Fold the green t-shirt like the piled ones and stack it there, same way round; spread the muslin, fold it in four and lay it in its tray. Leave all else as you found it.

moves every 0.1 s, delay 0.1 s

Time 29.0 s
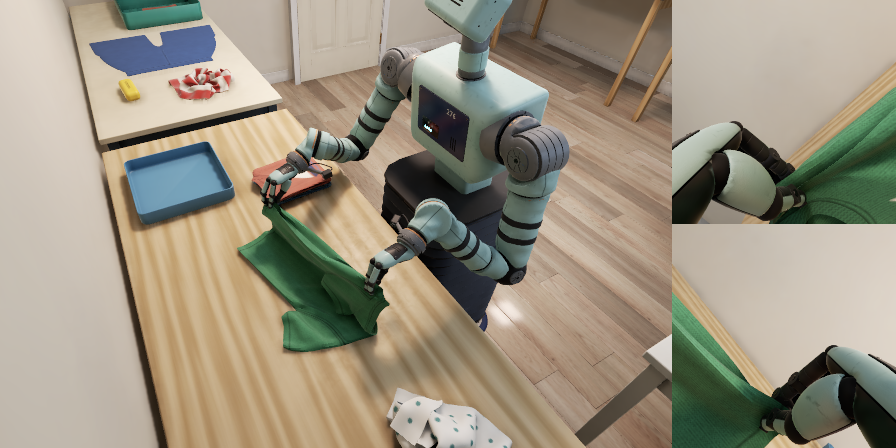C544 R459682460464586465437450441001t513528605i518541605m503542607e519690547 L521678390464586465563550560000t512471605i518458605m503458606e612695424

R500499501e506485504 L501498500e511483500
Re504488503 Le508488499
R501498501
hold
hold
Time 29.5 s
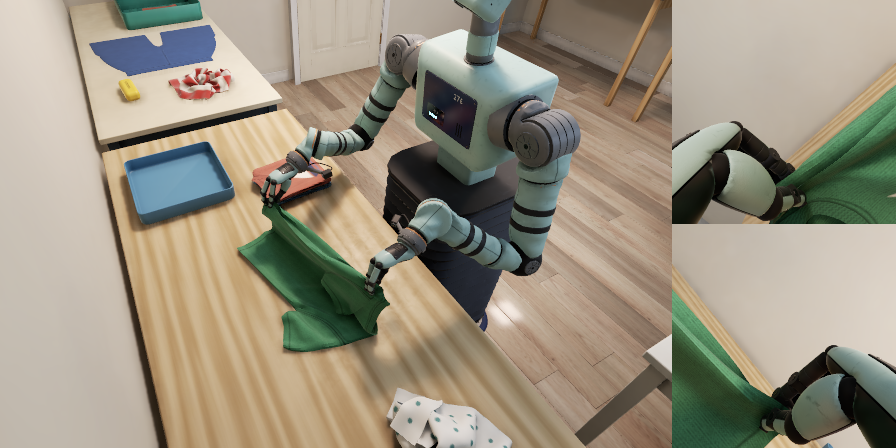C544 R459682460464586465437450440001t513528605i518541605m503542607e521685549 L521678390464587465563550560000t512471605i518458605m503458606e616689424

R500498500500500500500
hold
hold
hold
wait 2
R502499501 L502500502
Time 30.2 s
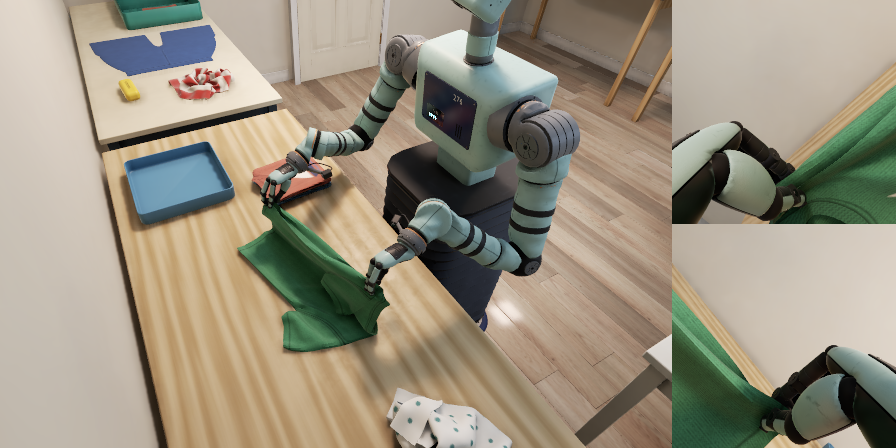C544 R458682460464587465437450440001t513528605i518541605m503542607e521685549 L521678390464587465563550560000t512471605i518458605m503458606e615689424

R503501502 L504503503
R504504504501500500500 L506507506
R506507506501500499500 L509510508501500500500
R508509507 L512514510
R509512509501500499500 L513517512501500499500
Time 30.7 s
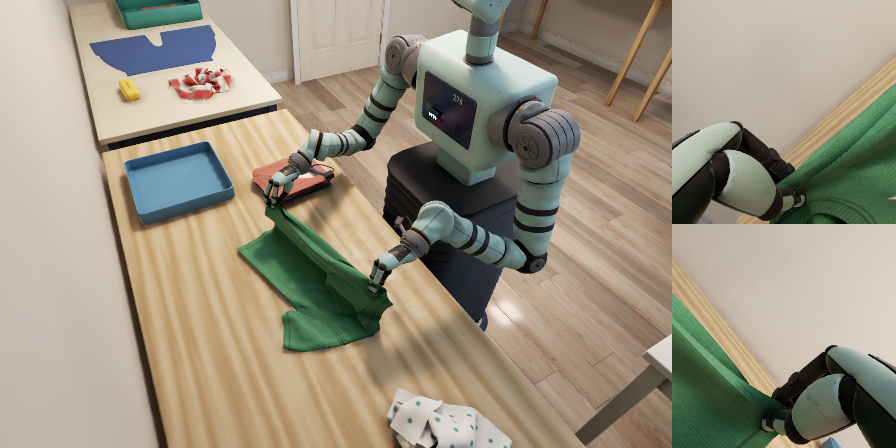C544 R461686463465587466437451440001t513528605i518541605m503542607e524686552 L524684393464587466563549560000t512471605i518458605m503458606e622689427

R510513509 L513518513
R510513510501499499500 L513517512501500499500e520495508
R510513510 L513517512501500499500e519494507
R511514510501500499500 L513517512501500499500e518495508
R512515511 L513517512501500499500e517496509
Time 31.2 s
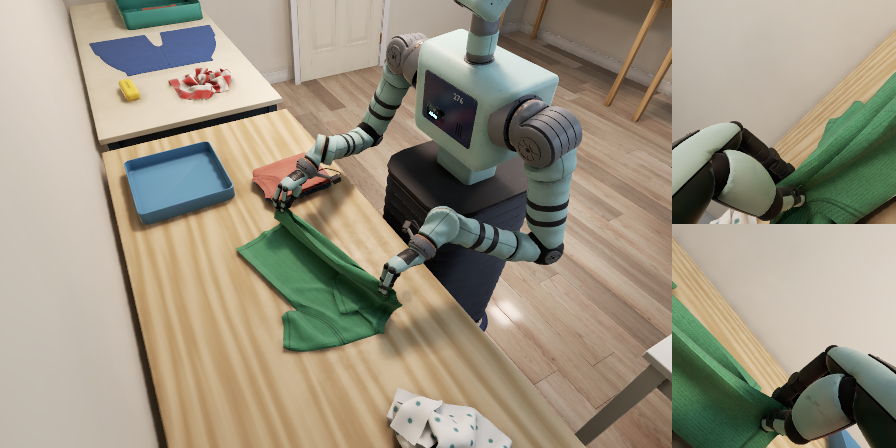C544 R466694468466589468436453439001t513528605i518541605m503542607e530687558 L531694400466588468564547561000t512471605i518458605m503458606e633687432

R512514511501500499500 L513515512501500499500e516496509
R512514511501500499500 L513514512502500499500e515495509
R513514511501500499500 L512514511e514495508
R512512511 L511512509501500499500e512495507
R510510509501500499500 L509509508e509496506
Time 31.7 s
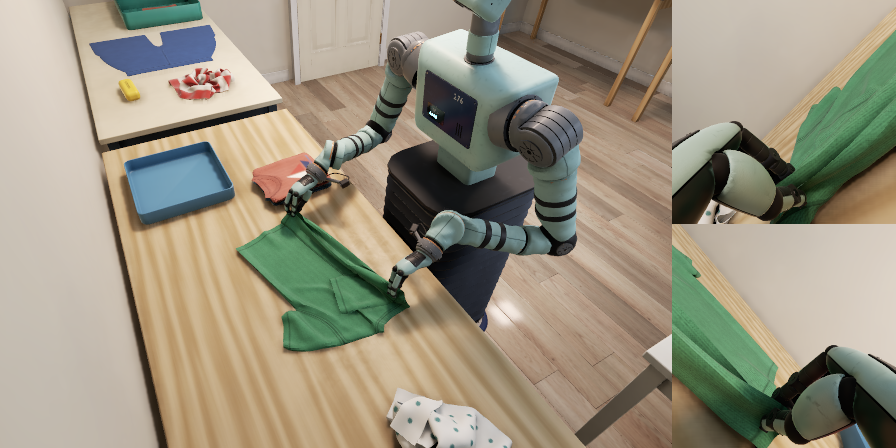C544 R472702474468589469435455438001t513528605i518541605m503542607e538687565 L538703406467589469564545562000t512471605i518458605m503458606e641684437

R507506506 L506505506e506497504
R504503503 L504503503
R502501502
hold
hold
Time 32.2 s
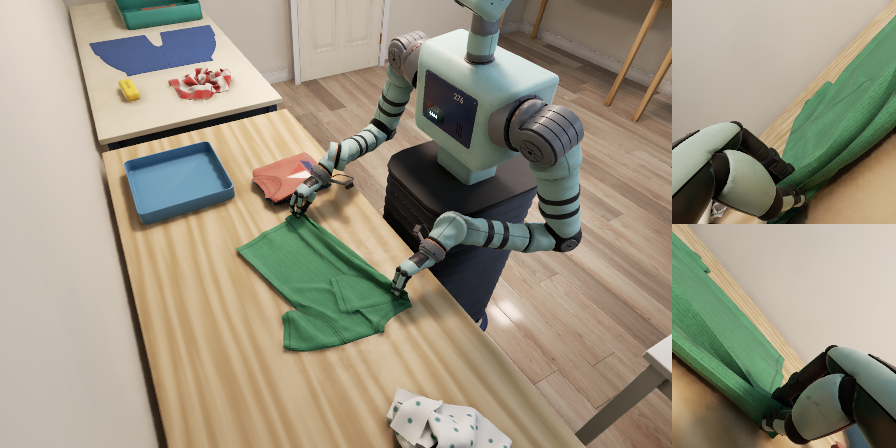C544 R474705476469590470435456438001t513528605i518541605m503542607e540687566 L539705408468590470565544562000t512471605i518458605m503458606e643683438

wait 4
L501499499
hold
hold
hold
R502499502 L502498502500500499500
R504499503 L504498504
R506499505501500499500 L506499506501500499500
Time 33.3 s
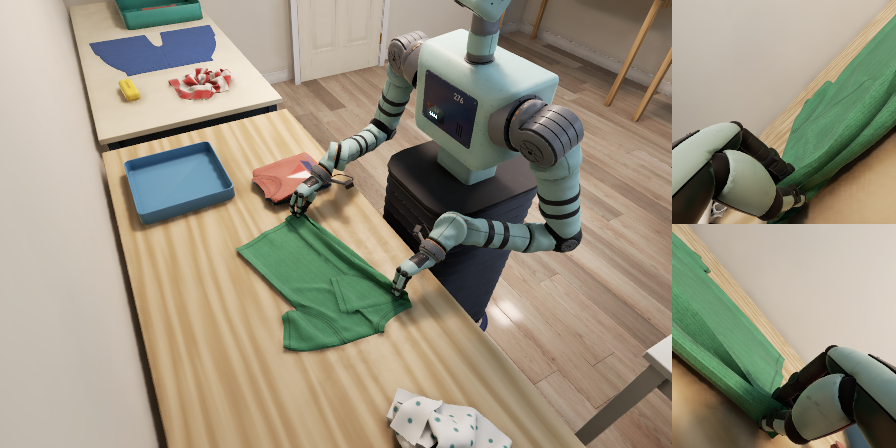C544 R475705476469590470435456438001t513528605i518541605m503542607e541687567 L540705408468590470565544562000t512471605i518458605m503458606e643683439

R507499507 L507499507502500498500
R507499506501500499500 L507499506
R505499504 L506499505501500499500
hold
R501499501
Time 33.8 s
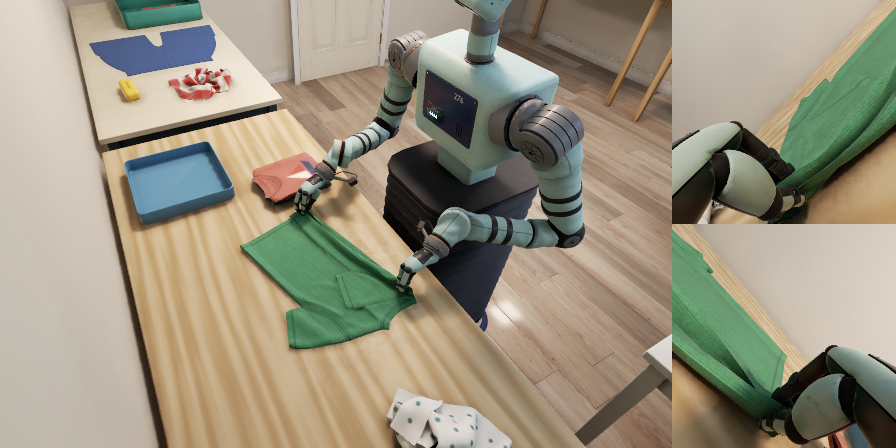C544 R478705479470591471434458437001t513528605i518541605m503542607e543687569 L543705411470591472566541563000t512471605i518458605m503458606e645682441

Li496529481
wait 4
Ri495471481m502482489
Rt504534482i497481489m501491493 L500498500t505468483i498519490m501508495
Rt501508496i500506500m500511499 Lt502494496i500495499m501489499
R500498500t500485500i500523501m500527501 L501498501t501517500i500477501m500475500
Rt500478500i499525500m503525500 Lt501523500i500473500m501478500
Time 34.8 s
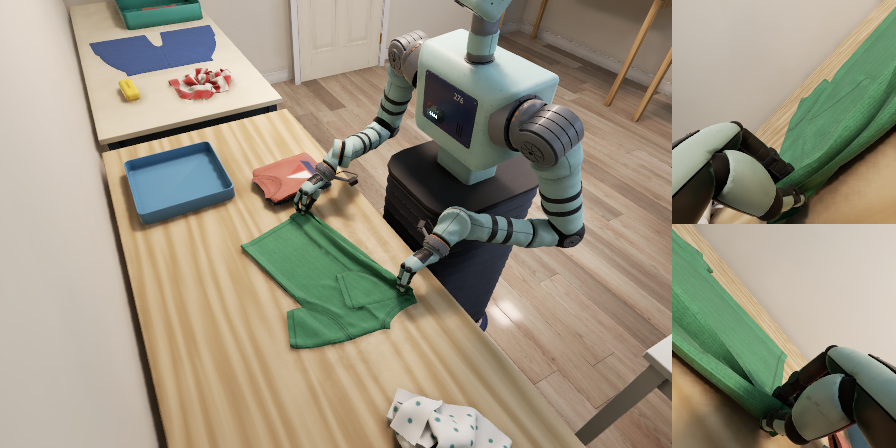C544 R478705479470591471434458437004t513530604i518546606m501548606e543687569 L543705411471591472566541563003t512469603i518455605m502452605e645682441

Rt499476500i499525498m503519498 Lt500524501i500475499m501481500
Rt500489499i499512498m501507498 Lt500511500i500489499m501492500
Rt500493499i500503499m500502499
Ri500499501 Li500501500
Rt500494500 Lt500504500
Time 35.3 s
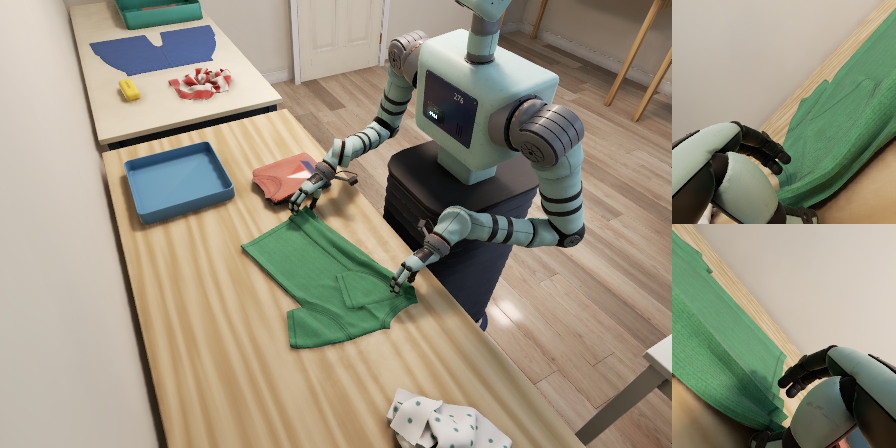C544 R478705479470591471434459437047t513511604i517570605m504570605e543687569 L543705412471591472566541563047t513490604i518430605m504430606e645682441

L500499500
R501499500
R501498500t499494501 L500498500
R501497500 L501497500t500504500
R500497500 L501496500
R500497500 L500496500t499500500
R501497500 L500496500t500498500
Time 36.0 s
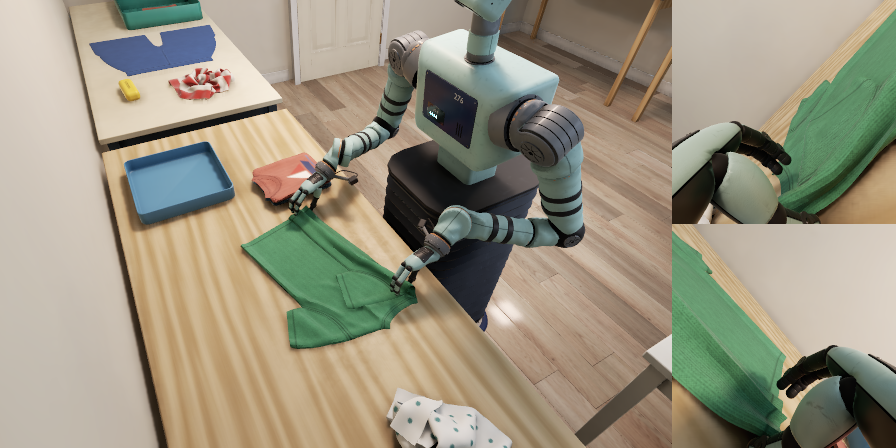C544 R478704479470591471434459437051t512506605i517570606m504570605e543687569 L543704411471591472566541563051t513493604i518430605m504430606e645682441

R501496500t500501500 L500496500
R500496500t501503500
R500496500 L501497500
R500496500t500503500 L501496500
R500496500 L500496500
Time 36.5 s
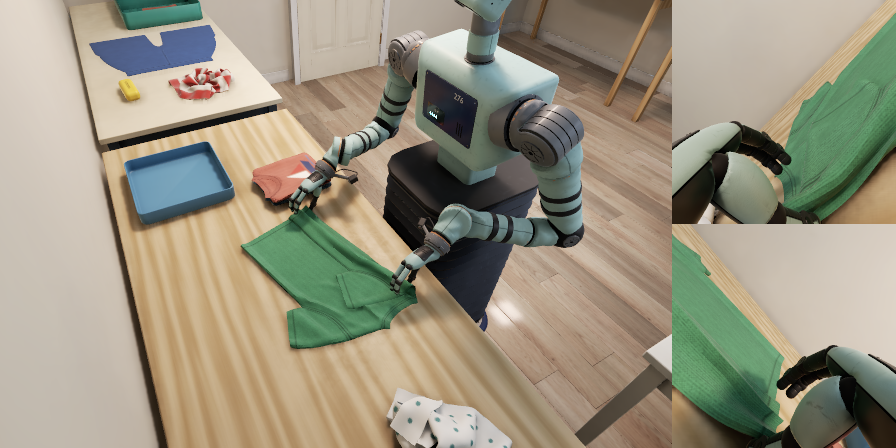C544 R478703479470591471434459437050t513507605i517570606m504570605e542687569 L543703411471591472566541563049t513492604i518430605m504430606e645682441

R501495500t500501500 L500495500
R501494500 L500494500
R501492500 L501493500
R500489500 L501489501
R500487500 L500486501e496502499
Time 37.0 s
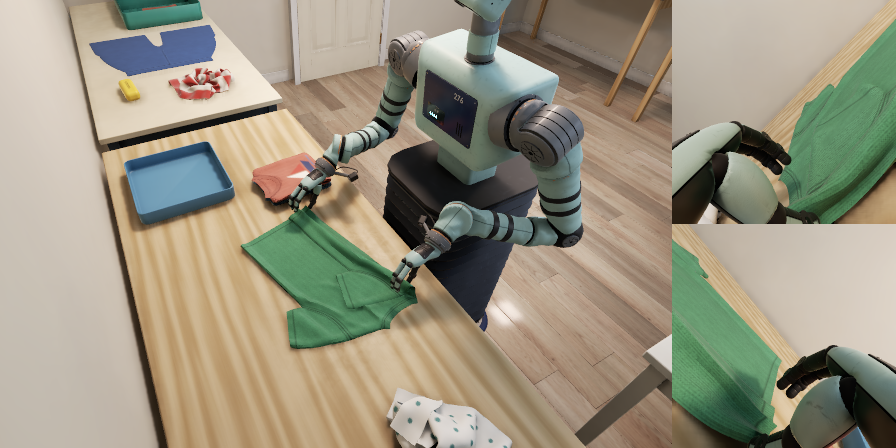C544 R478700479470591471434458437049t513509605i517570606m504570605e542687568 L543700411471591472566541563049t513492604i518430605m504430606e644683442

R500484501 L500484500e495503499
R500482500 L500483500
R501482500 L500485500e493502515
R501485500 L500490500e493501525
R501491500 L501494500e496500519
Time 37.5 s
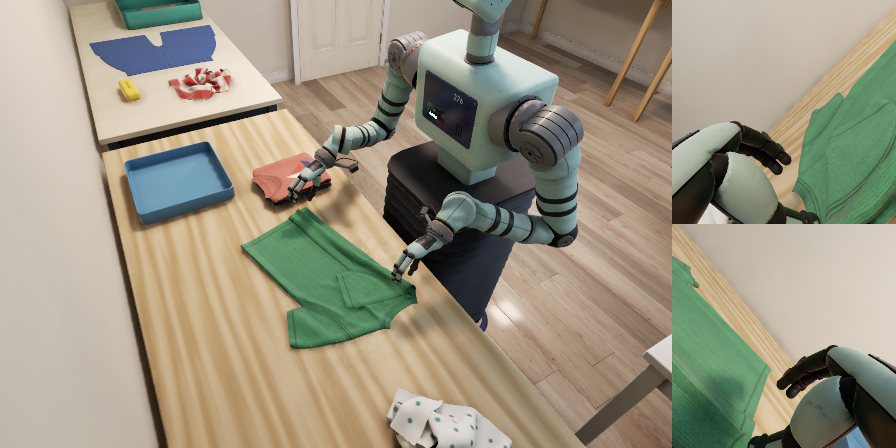C544 R478691479470591471434458437049t513509605i517570606m504570605e539687567 L543692411471591472566540563049t513492604i518430605m504430606e641684447

Le498500508
R500498500
R500498500
hold
hold
hold
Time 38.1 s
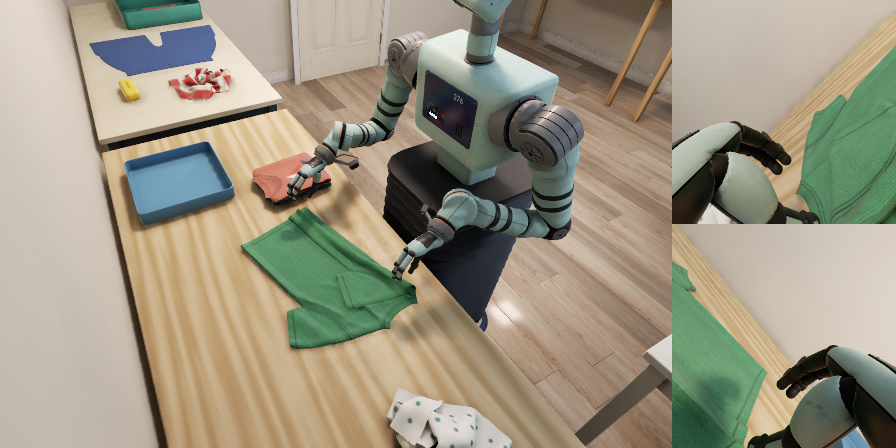C544 R478690479470591471434458437049t513509605i517570606m504570605e539687567 L543692411471591472566541563049t513492604i518430605m504430606e641684449

hold
R500498499
hold
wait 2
R499499499501500499500t500503500i500499500 L497498500500500499500t500497500i500502500m500501499e495502494
R497499497t501514499i500491499m500495500 L492498498t500490500i500506500m500504499e490505488
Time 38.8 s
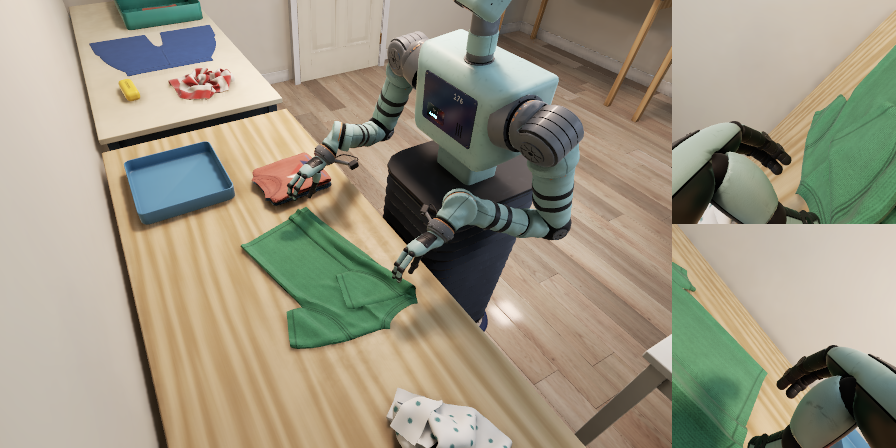C544 R477690479471591472434459437048t513509605i517570606m504570605e538687566 L542691411471592472566540563048t513491604i518430605m504430605e640684448

R494498494502500499500t500505499i500497499m500498500 L485497496501502498500t500496500i500503500m500502500e482508482
R491498491502500498500t500498500i500501500 L478497494502503497500t500501500i500499500m500500501e473511475
R488497487503500497500 L471496491503504497500m500499500e463511468
R485497484504499496500 L465495489503505496500i500498500e457509464
R483496482504499495500 L461495487504506495500e452505462
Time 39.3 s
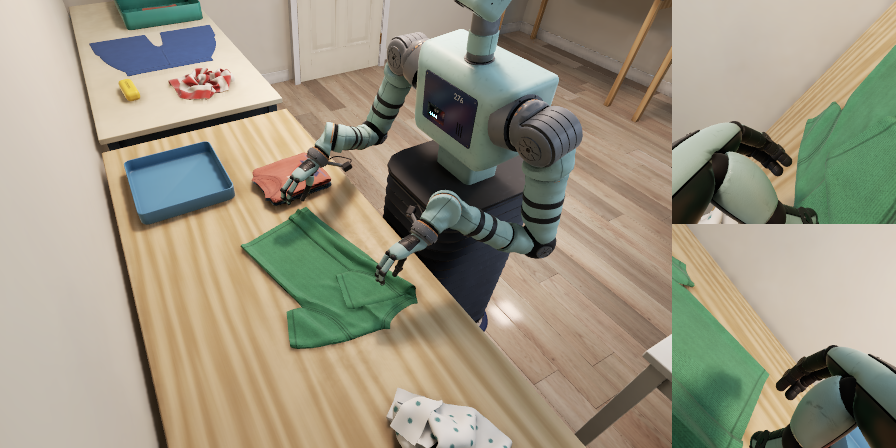C544 R472690473475594476433466434044t513511605i517568605m504568605e530687558 L529691407475594477572534560045t513489604i518432605m504432605e623689433

R482497481504500495500t500499500 L460495485504506495500t500501500e452500464
R482497481505500495500 L462495485504506495500e454497473
R483496482505500495500 L464495485504506495500e457494480
R483497483504500496500 L465496485504506495500e460492482
R483497483504500496500 L467497485503506495500e463489482
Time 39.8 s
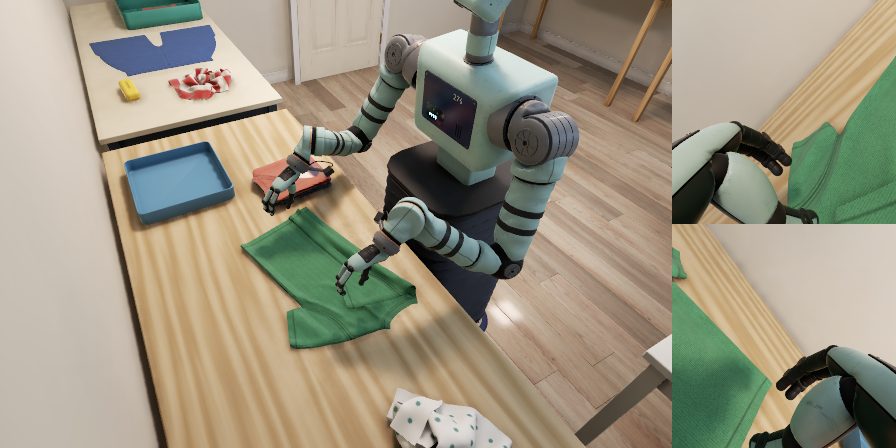C544 R462689462485598485430478432045t513511605i517568606m504568605e517684543 L508689398483598487582521554045t513490604i518432605m504432605e599687418

R483497483504500495500 L468497485503506495500
R484497482504500495500 L470498484504506495500
R484498483505500496500 L472498484504506495500
R483498484504500496500 L473499484503506496500
R483502485503500496500 L476503484503506496500
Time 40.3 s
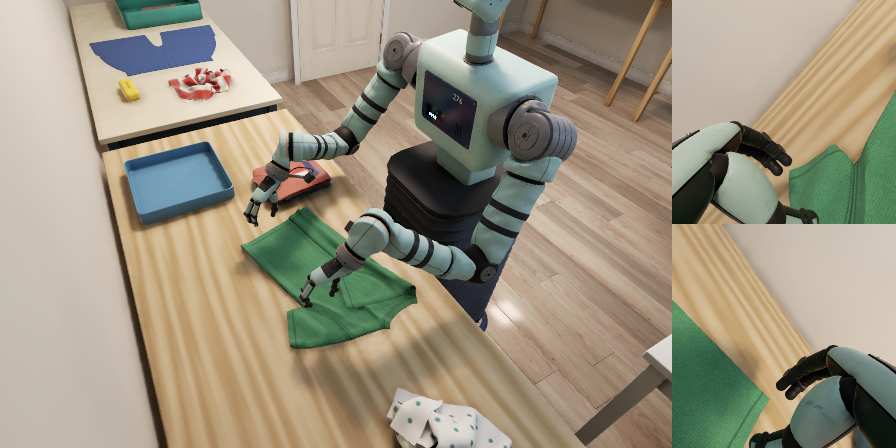C544 R452689452494600494429491430045t513511605i517568606m504568605e507676530 L491689389493600495589509545045t513490604i518432605m504432605e581679409

R484507485503500497500 L478508484502505496500
R486512486503500498500e483484490 L481512483501505497500
R487515488502500498500e482483495 L485515484501504498500
R489514491502500498500e487487494 L489515487501503498500
R492511494e493491492 L493512490500503498500
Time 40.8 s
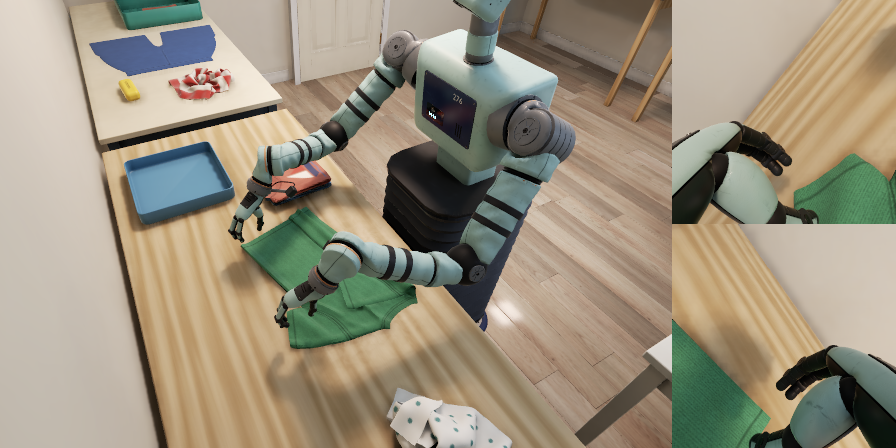C544 R445697445500600500429500430045t513511605i517568606m504568605e499668523 L481696381499600500593501537045t513490604i518432605m504432605e573672402

R495507496500500500500e496495494 L496508494500502499500
R498502498500500500500 L498503497500501500500
R500500500 L500501499
hold
R501499501
hold
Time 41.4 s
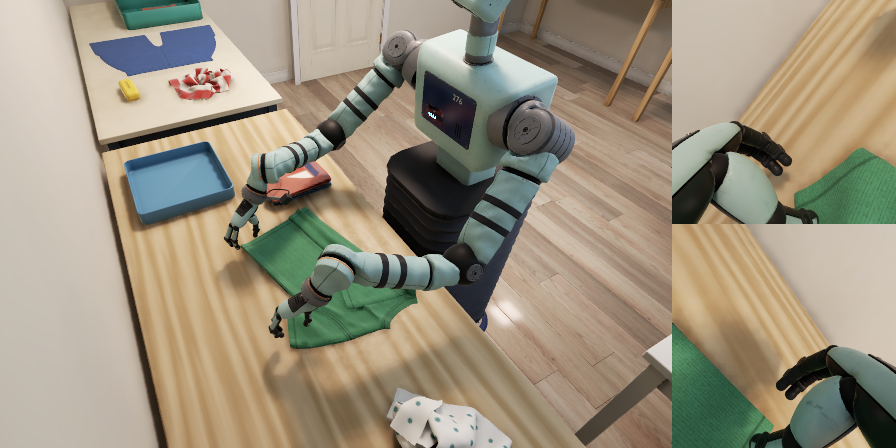C544 R443699443500600500429500430045t513511605i517568606m504568605e498667522 L479699378501600500594499535045t513490604i518432605m504432605e572670401

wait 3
L501499502
hold
L501498501
hold
hold
R501501501 L501501501
R501504501 L501504501
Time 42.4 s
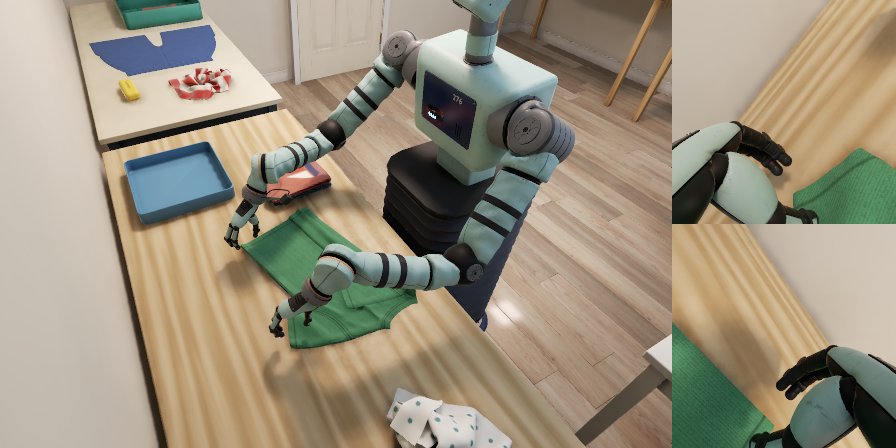C544 R443699443500600500429500430045t513511605i517568606m504568605e498667522 L479699379501600500594500535045t513490604i518432605m504432605e572671402

R501506501 L501506501
R501508501 L501508500500501501500
R501509501500501500500 L501509500
R501509501 L501509501
R501507501 L501507501
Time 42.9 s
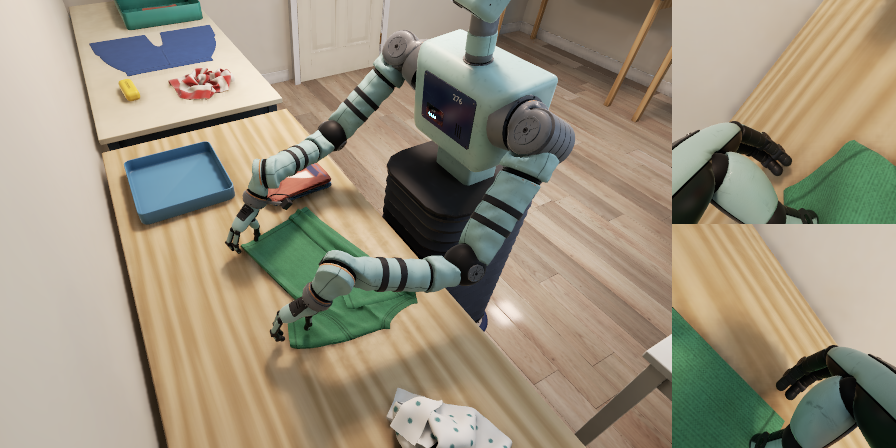C544 R443705444500600501428501430045t513511605i517568606m504568605e499668522 L479704378500600500594500535045t513490604i518432605m504432605e573672402

R501505500 L501505501
hold
hold
hold
R501499501 L501499501
R501500501
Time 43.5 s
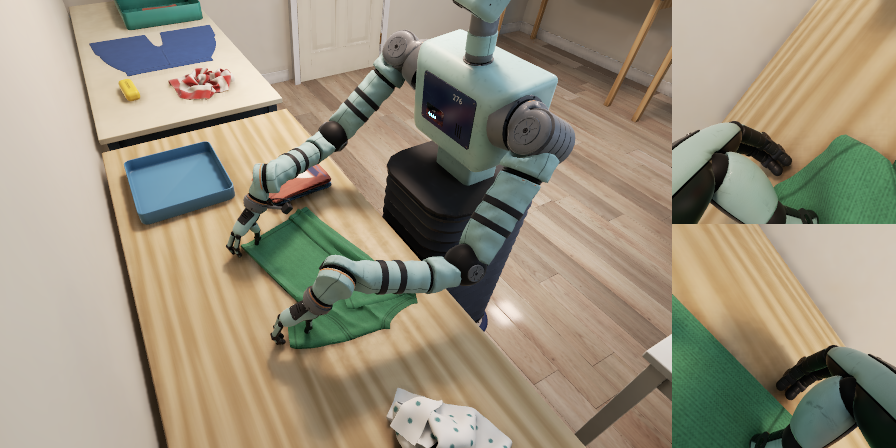C544 R443707443500600500428501430045t513511605i517568606m504568605e499668522 L479707379500600500594500535045t513490604i518432605m504432605e573672402

R501501501 L500500501
R501501501
R501501501 L501499501
R501502501 L501500500
hold
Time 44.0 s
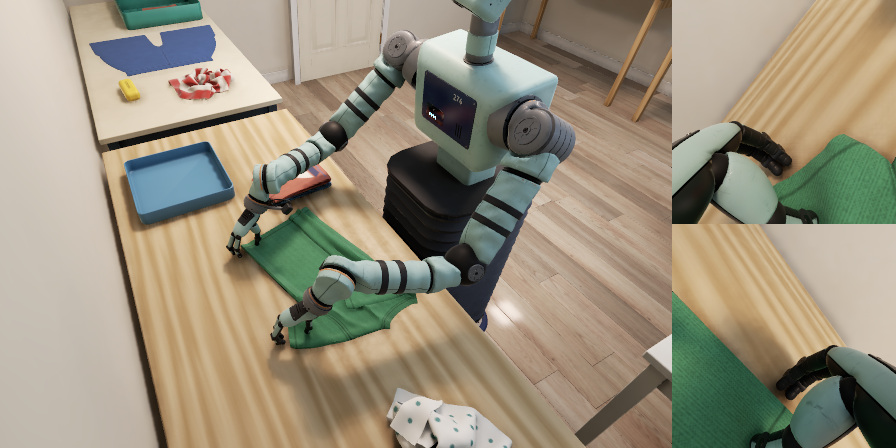C544 R443707443500600500428501430045t512511604i517568606m504568605e499668522 L480707379500600500594500535046t512490604i518432605m504432605e573672402

Rt501499500 L500500501
L500501501
hold
R501501501
Rt501498500
hold
Lt501500500
hold
Rt501505501i500495500m500495501 Lt501495500i500505500m500505500
hold
Ri500495500m500495500 Li500505500m500505500
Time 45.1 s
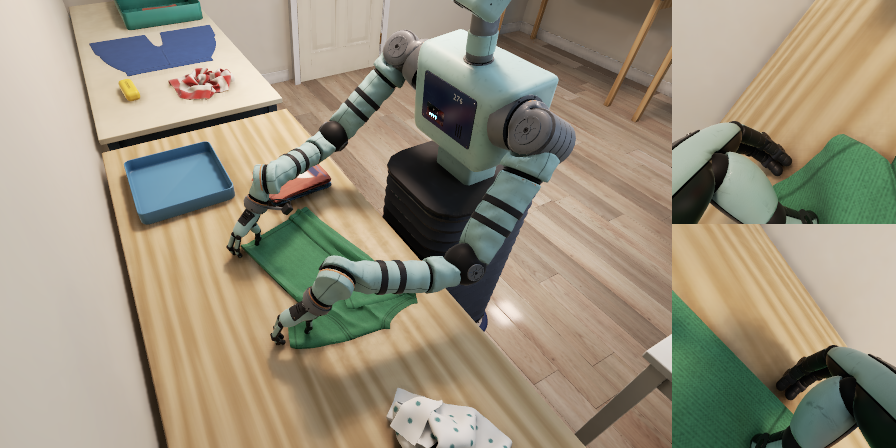C544 R443707444500600501428501430042t512511605i517566606m504566606e499668522 L479707379500600500594500534043t512490604i518434605m504434605e573672402

Rt501505500i500494500m500494500 Lt500495500i500505500m500504500
Ri500494500m500494500 Li500505500m500504500
Ri500494500m500494500 Lt500495500i500505500m500504500
Rt500506500i500494500m500494500 Li500505500m500504500
Ri500494500m500494500 Lt500495500i500505500m500504500
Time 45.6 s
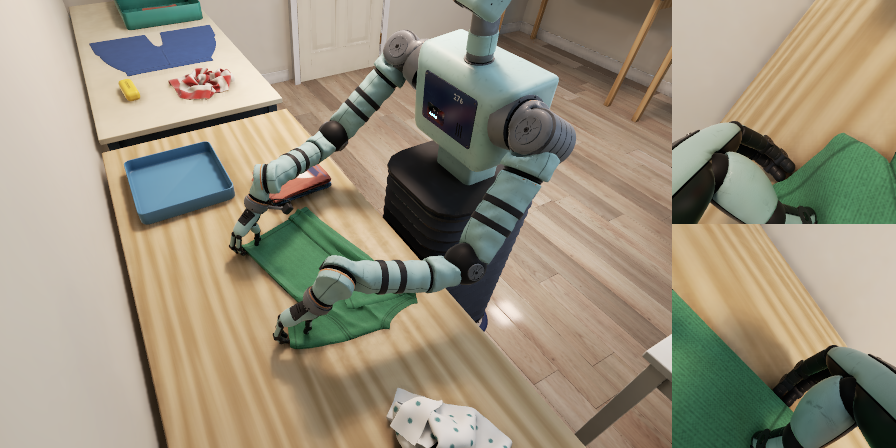C544 R443707444501600501428501430031t512513605i517557606m504557606e499668522 L480707379500600500594500534033t512486604i518441605m504441605e573672402

Rt500507500i500494500m500494500 Lt500495500i500505500m500504500
Rt501508500i500494500m500494500 Lt500495500i500505500m500504500
Rt501508499i500494499m500494499 Lt501494500i500505500m500504500
Rt501509499i500493499m500494499 Lt501494500i500505500m500504500
Rt501509499i500494500m500494500 Lt501494500i500505500m500504500
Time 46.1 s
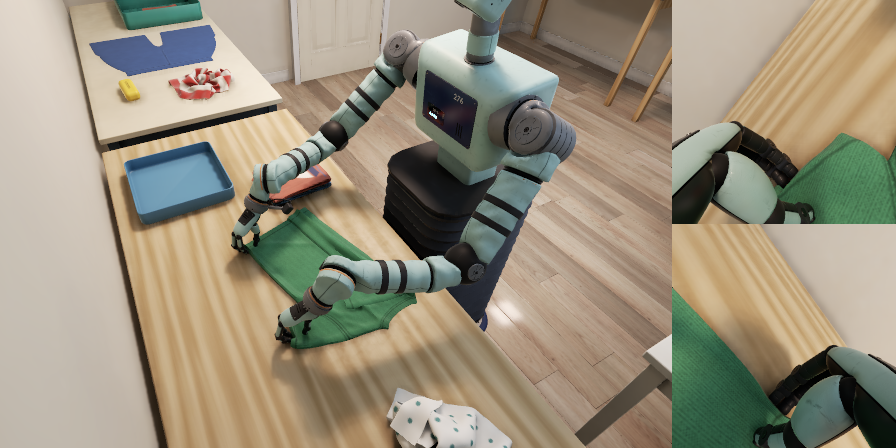C544 R443707444501600501428501430017t512518605i517548605m504548605e499668522 L480707379500600500594500534023t512483605i518449605m504447605e573672402

R500502500m500495500 Lt500493500i500505500m500504500
Rt500502500i500494500m500495500 Lt500493500i500506500m500505500
Ri500494499m500494500 Lt500493500i500506500m500505500
Rt500503499i500498499m500499499 Lt501492499i500506499m500505500
R500503501t502520494i499489495m500495496 Lt501492499i500506498m500505500
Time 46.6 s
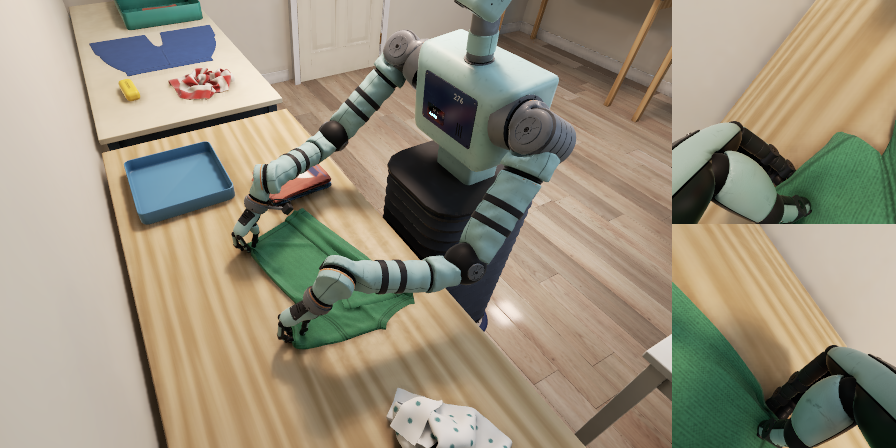C544 R443707443500600500428501430006t512522605i517540605m504541606e499668522 L479707379500600500594500534009t512477605i518457606m504453605e573672402

Rt504535485i498481489m501490493 L500501500t501492499m500505500
R500502501t506541477i497475484m501487492 Lm500505500
Lt500499500m500505500
Rt506540476 Lt501489497i499504498m500503498
Ri496474483m501487492 Lt503473489i498514493m500508495
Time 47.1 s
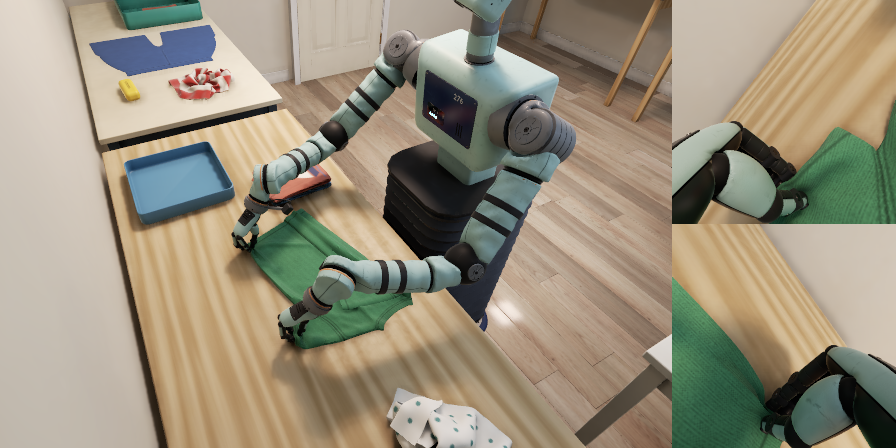C544 R443708443500600500428501430000t512527604i517539605m504539604e499668522 L479707379500600500594500534001t512473605i518460605m504459606e573672402

Rt506541476i496473482m501486492 L501501500t506461477i497523486m501512491
Lt507459474i497526483m502513491
Rt507542475m501485491 Li497527482m502511493
Ri495473481m502485491 Lt507460474
hold
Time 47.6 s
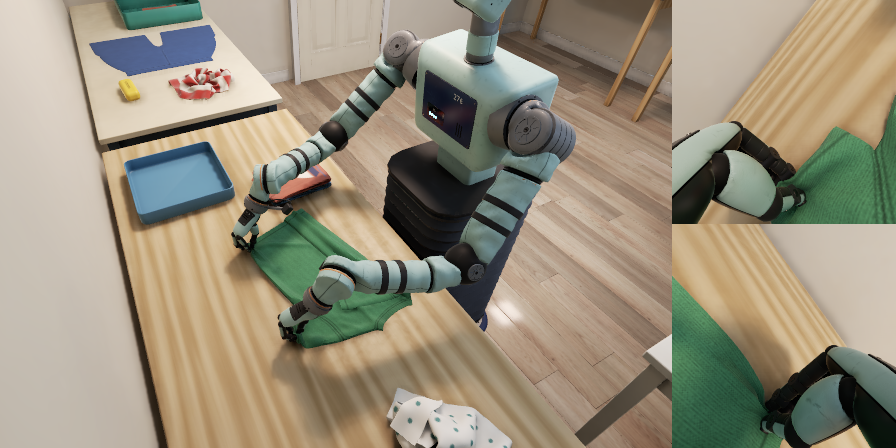C544 R443707443500600500428500430000t513527604i518539605m503539605e499668522 L479707379500600500594500534000t512470604i518459605m504462604e573672402

Li496528482m501512492
Lt507459474
hold
L501501500m501512492
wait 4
L501502500
hold
R500503501 L501501500
hold
R501502501
hold
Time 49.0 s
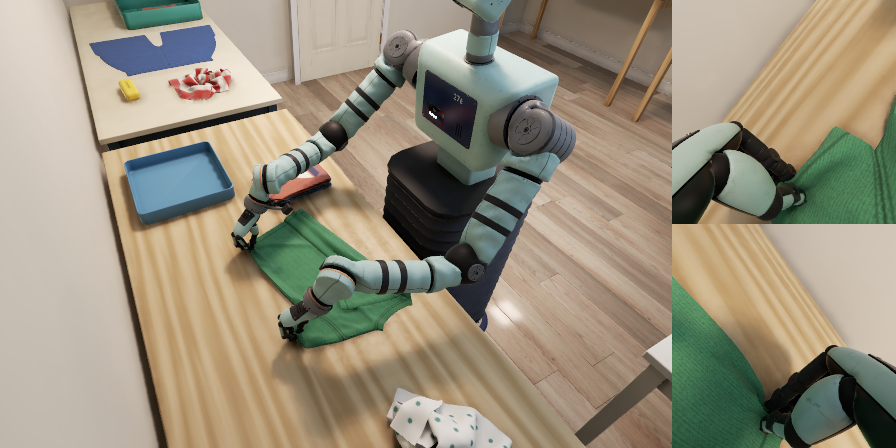C544 R443707443500600500428500430000t513527604i518539605m503539605e499668522 L479707379500600500594500535000t513470604i518460605m504462604e573672402

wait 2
R501502501499500501500 L501500500
L501498500500499500500
R501501501499500501500 L501495501500498501500
R501499501498500502500 L501491501499497502500m501512492
R502498502497500503500 L502487502499497502500
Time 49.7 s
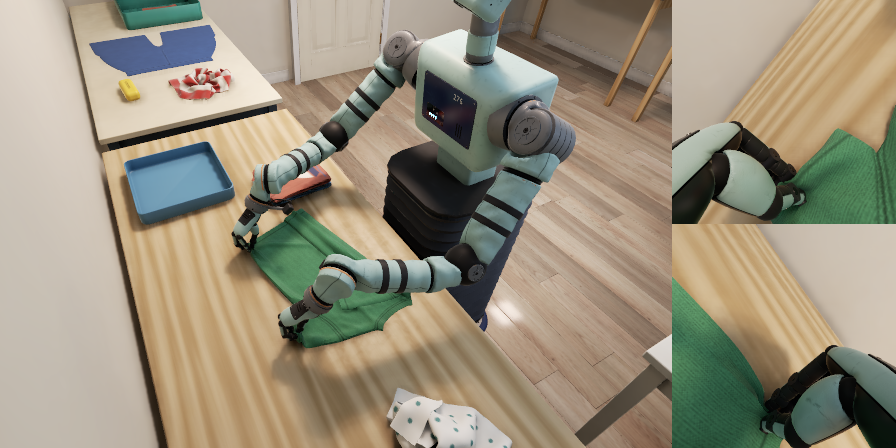C544 R443707443498600498428497430000t513527604i518539605m503539605e500669523 L479706379498600500593502537000t513470604i518460605m504462604e573672403

R502496503497500503500 L504484503499496502500
R503494503496500504500t506543474m502485490 L506481505499494503500
R504493503495500505500 L508479507498494504500
R504493504496500505500 L510479509498494504500
R504494504496500504500 L511480511498494504500
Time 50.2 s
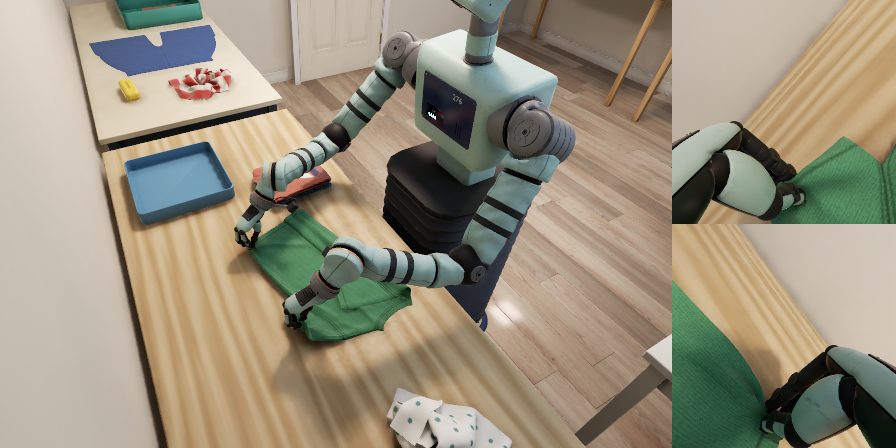C544 R444705444490599491429487431000t513527604i518540605m503539605e502673528 L483696382492600496588509546000t512470604i518459605m504463604e576676406

R505494505495500505500 L513482513498493504500
R506494505495500505500 L514483514498493503500
R506495506496500505500 L516485515497494503500
R506495506496500505500 L517487516497494503500e511507507
R507496506495499505500 L518489516498493503500e513505501
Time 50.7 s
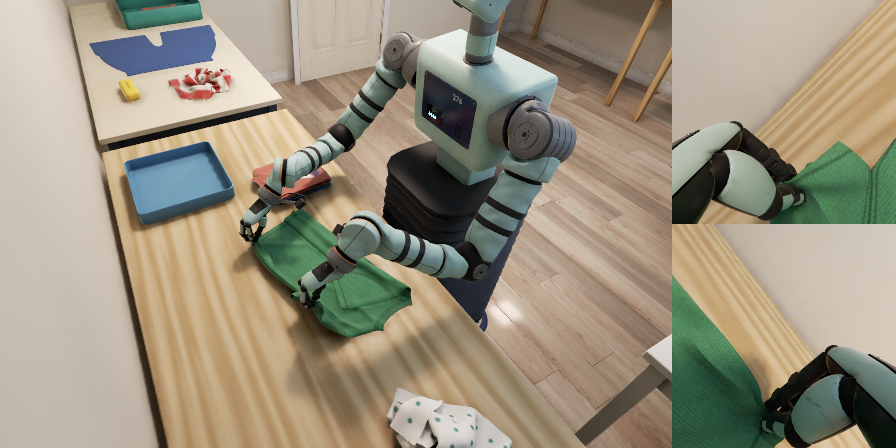C544 R446702447481597483431475433000t513528604i518540605m504539605e506677534 L490687389486599490581517556000t512469604i518459605m504463604e582681412

R508497506495499505500 L519491517498493503500e513505501
R507497506495500505500 L519493518497494503500e514506503
R507497506495500504500 L519495519497494503500e513507508
R507498507496500504500 L520498519497493503500e514509513
R507499507496500505500 L520499519497493503500e514507511
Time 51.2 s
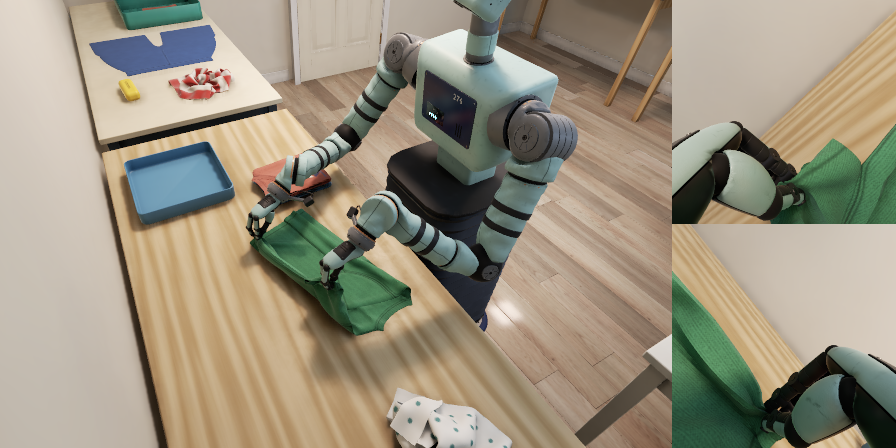C544 R450701450474593474434463435000t512528604i518539605m504538605e511681541 L500684399481597483572526565000t512469604i518459605m504463604e590685416

R507500507495500505500 L520501519497493503500e515505506
R508500506495500505500 L520504518497494503500e516505508
R507501506496500505500 L518507517497494503500e515506511
R506501505496500505500 L517508517497493502500e513504507
R506501505495500505500 L516510515497493502500e512502502
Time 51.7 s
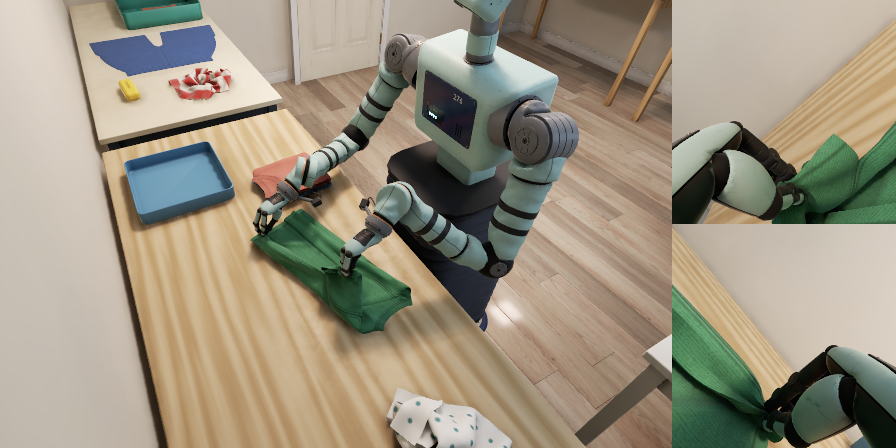C544 R453702453465587466438451439000t512528604i518539605m504538605e518684547 L510687409478594474561534572000t512469604i518459605m504463604e599688421

R506502505495500505500 L515512514497494503500e513503504
R505502505495500505500 L513513513497494503500e512503509
R505502504495500505500 L512514511497493502500e511503511
R504503503496500505500 L510515509497493502500i495528481
R504504503496500505500 L508516507496494502500
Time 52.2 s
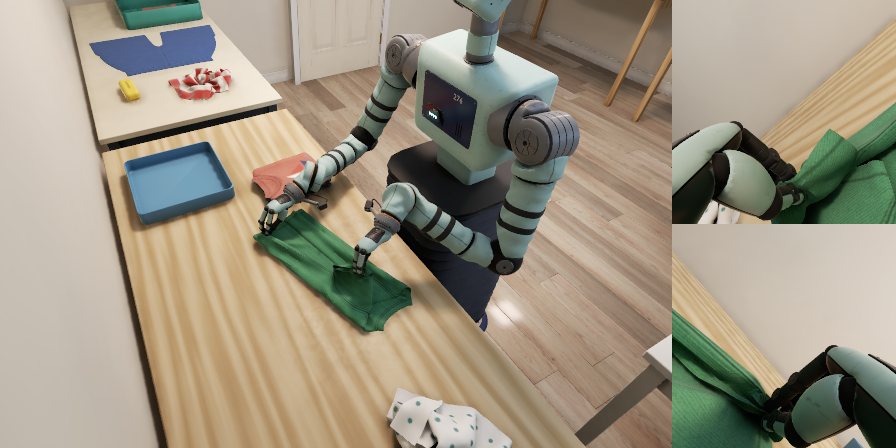C544 R455703455457580458443440444000t512528604i518539605m504538605e525687549 L517695415477591466550541576000t512469604i518459605m504463604e605690425

R503502502496500504500 L505515505497495502500m501512492
R502502501497500503500 L503513504498495501500
R502502501497500503500 L503510502498496501500t507459473
R501501501 L502507502498497501500
R501500500499500502500 L501505501
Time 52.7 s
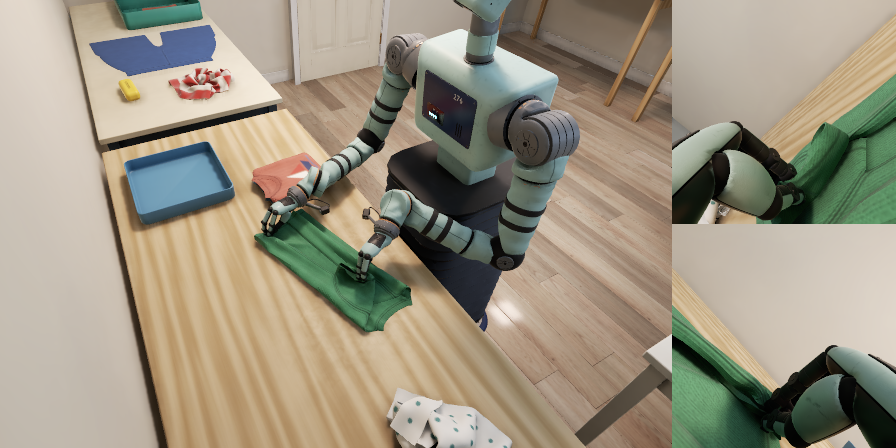C544 R455705456453575454446434447000t512528604i518539605m504538605e530688549 L518702417478589459542546578000t512469604i518459605m504463604e607690429

R501499500 L501502500
hold
R501499500499500500500 L501499500500499501500
hold
hold
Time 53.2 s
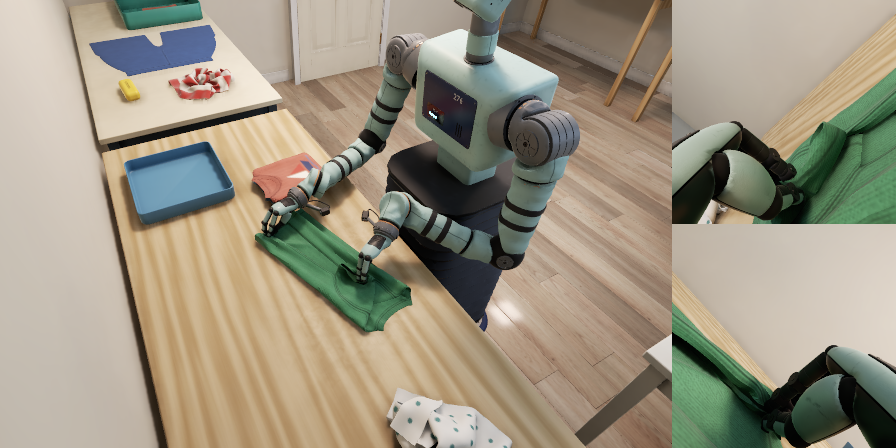C544 R456705456452574453447433448000t512528604i518539605m504538605e531688549 L518703417478588459541547578000t512469604i518459605m504463604e607690429

hold
hold
hold
L501499499
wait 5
R500497500t506538478i496476485m501488492 Lt506463477i496525484m501509494
R499496500t503521491i499494495m500502497 L500498500t503481491i498508495m500496499
R499495499t501498499i500515501m500516500 L500497499t501505499i500487500m500483501
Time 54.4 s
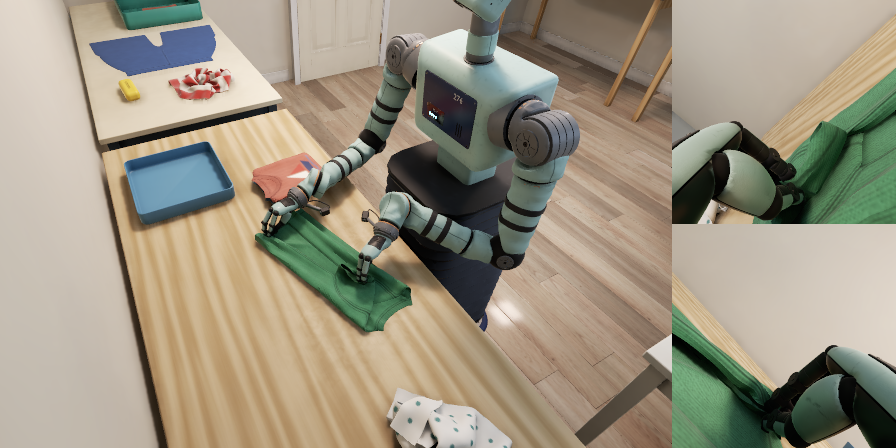C544 R455705455452574453447433448000t512528604i518540605m504539605e530688549 L518703416478588459541547578000t512469604i518459605m504462604e607690429

R500495499t500488500i500520501m500519500 Lt501514500i500480500m500480501
R500496499t500484501i499521500m500519500 L501497499t501518501i500479499m500481501
R500496500t500489501i499512500m500511500 Lt500513501i500487500m500488501
R500496500i499504500 L500498500t500505501i500496501m500495501
R499495499m500501500 L500497500i500501501
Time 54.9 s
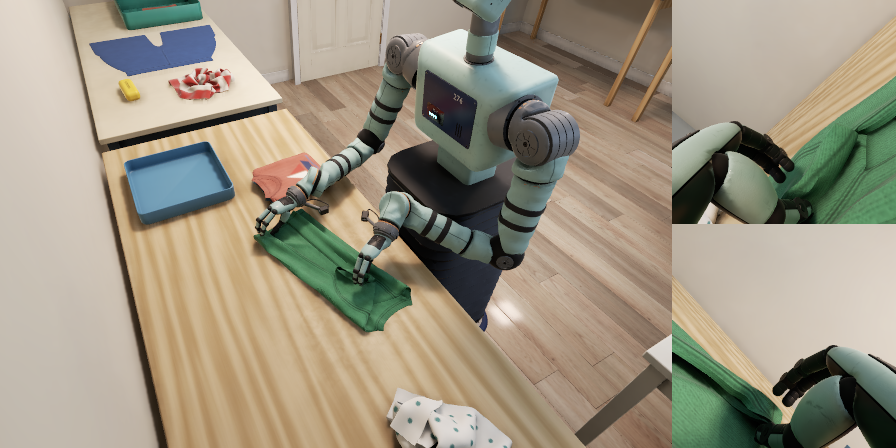C544 R455703455452574453447433448032t513517604i518562605m503562605e529688548 L518703416478588459541547578033t513483604i518437605m503438605e607690429

R499495499i500499500 L500497499t500499500i500502500
R500495499
R501495500 L501497501
R503495502t500501500 L502495502
R505493504 L503492503
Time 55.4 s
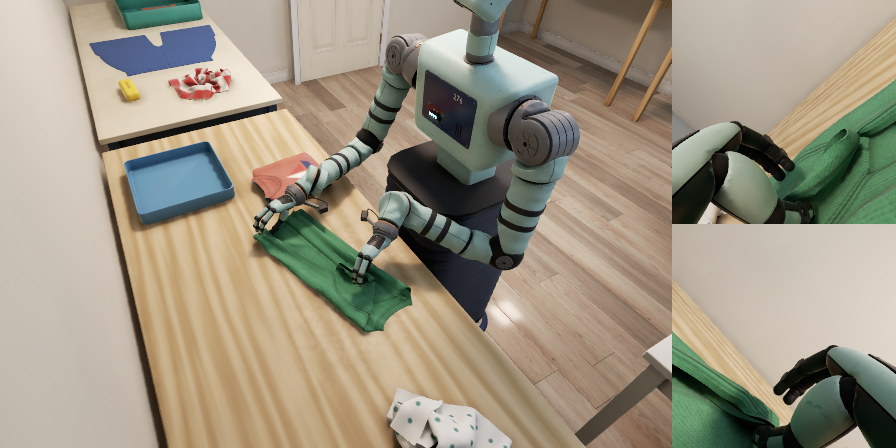C544 R454701455452574453447433448033t513516604i518562605m503562605e529688549 L518702416478588459541547578032t513483604i518439605m503438605e607690429

R506490505 L503489504e498500500
R507488506 L503487505
R508486507 L504486505
R508485507 L504485506
R508485507 L504484506
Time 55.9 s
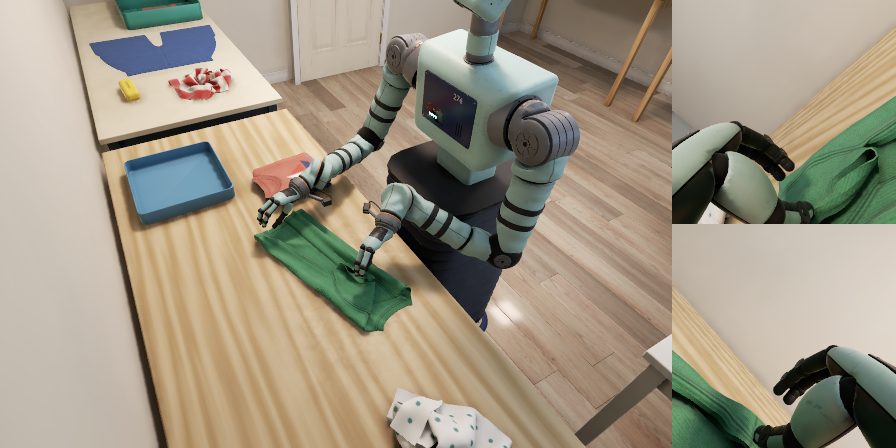C544 R458696458452574453447433448032t513517604i518561605m503562605e530688553 L519696418478588459541547578032t513483604i518439605m503438605e606691431

R508485506 L503484505
R507486505 L503485504
R505490504 L503489503
R503493502 L502493502
L501496501
